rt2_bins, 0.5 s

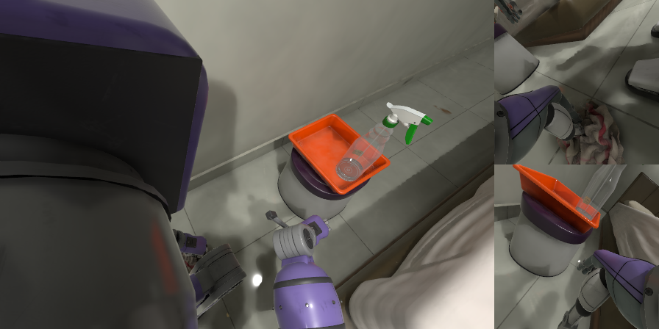R 472 95 229, 0 0 -100, 100 0 0, 96, tips 15 -12 123, 21 106 124, 4 106 125, -13 107 122. L 126 254 21, -14 0 -99, -88 47 12, 0, tips 16 -37 125, 22 -50 126, 8 -49 125, -13 -46 121. Head 60 58. Camera 241 60 870, 27 46 -85, 87 -50 0

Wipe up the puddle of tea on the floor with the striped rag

0 128 128 128 128 128 128 0 128 128 128 128 128 128 128 128 128 128 128 128 135 153 128 128 128 128 255 128 128 128 128 128 128 128 128 128 128 128 128 128 128
